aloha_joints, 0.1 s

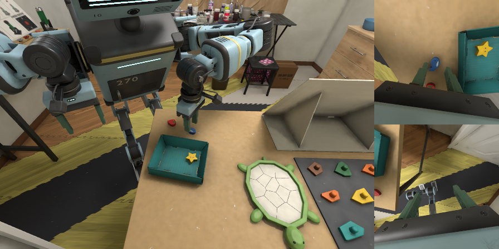R joints 152 60 -94 134 -66 94 -105, 363 -236 929, -1 0 -100, 0 -100 0, 80. L joints 142 28 -102 115 101 -82 114, 442 85 846, 2 2 -100, 48 -88 -1, 42. Torso joints 279. Base. Camera 830 -160 1300, -61 36 -70, 49 87 2
[2.475, 0.484, -1.774, 2.011, 1.760, -1.423, 1.989, 0.38, 2.659, 1.041, -1.643, 2.339, -1.155, 1.648, -1.835, 0.73, 0.279, 0.000, 0.000, 0.000]

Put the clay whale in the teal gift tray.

[2.456, 0.494, -1.773, 2.014, 1.757, -1.412, 1.947, 0.38, 2.659, 1.040, -1.643, 2.340, -1.155, 1.648, -1.834, 0.73, 0.279, 0.000, 0.000, 0.000]
